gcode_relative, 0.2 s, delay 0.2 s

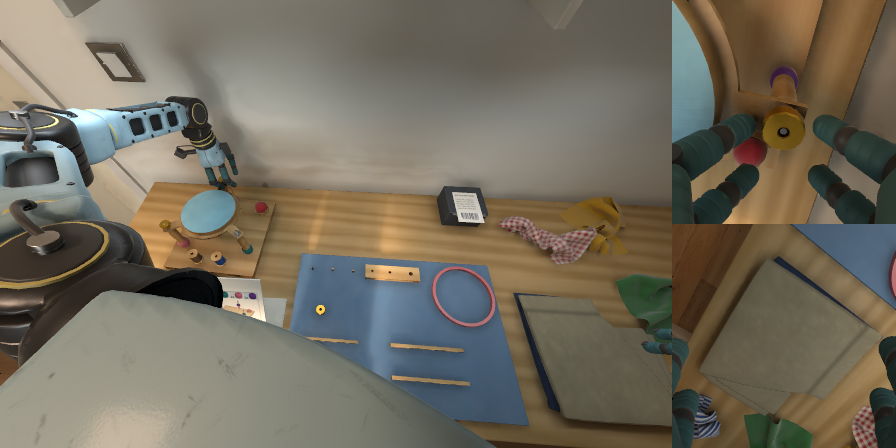R 378 -439 282, 0 0 -100, 50 87 0, 112, tips 19 -66 131, 19 66 131, -19 66 131, -19 -66 131. L 424 576 142, 4 -6 -100, 82 57 0, 34, tips 18 25 131, 19 -25 131, -19 -24 131, -19 24 131. Base. Head 29 57. Camera 114 34 716, 47 26 -84, 48 -88 0

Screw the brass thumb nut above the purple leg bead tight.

T2 G91 G1 X2.5 Y3.1 Z0.6 A0.0 B0.0 C13.3 S33.6
